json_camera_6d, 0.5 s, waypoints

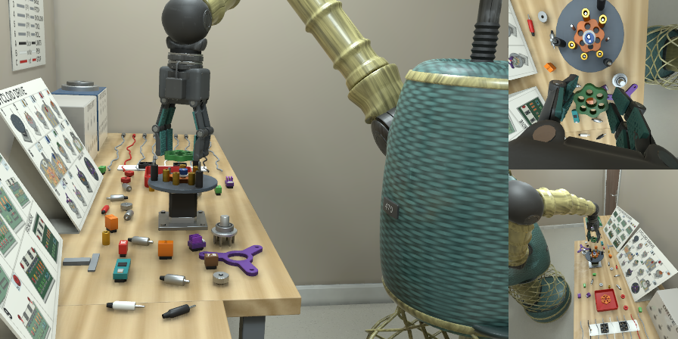R -134 -41 981, -6 97 22, 96 12 -25, 61. Camera 375, 5 -97 -23
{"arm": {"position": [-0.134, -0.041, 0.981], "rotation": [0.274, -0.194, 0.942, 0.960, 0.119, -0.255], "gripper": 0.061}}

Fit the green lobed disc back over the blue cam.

{"arm": {"position": [-0.139, -0.059, 1.075], "rotation": [0.274, -0.203, 0.940, 0.960, 0.125, -0.253], "gripper": 0.055}}
